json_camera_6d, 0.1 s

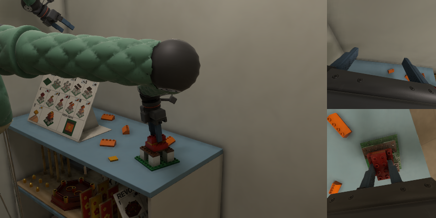R -27 105 1373, 11 92 38, 55 26 -79, 31. L -497 -411 1849, 65 46 60, 65 6 -76, 110. Base. Camera 643, -1 -95 -32
{"right": {"position": [-0.027, 0.105, 1.373], "rotation": [0.826, -0.302, 0.475, 0.551, 0.262, -0.792], "gripper": 0.031}, "left": {"position": [-0.497, -0.411, 1.849], "rotation": [0.386, -0.885, 0.260, 0.651, 0.062, -0.756], "gripper": 0.110}, "base": [0.000, 0.000, 0.000]}

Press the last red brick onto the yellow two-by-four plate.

{"right": {"position": [-0.028, 0.107, 1.374], "rotation": [0.827, -0.295, 0.478, 0.551, 0.263, -0.792], "gripper": 0.046}, "left": {"position": [-0.496, -0.411, 1.849], "rotation": [0.386, -0.885, 0.260, 0.651, 0.062, -0.756], "gripper": 0.110}, "base": [0.000, 0.000, 0.000]}
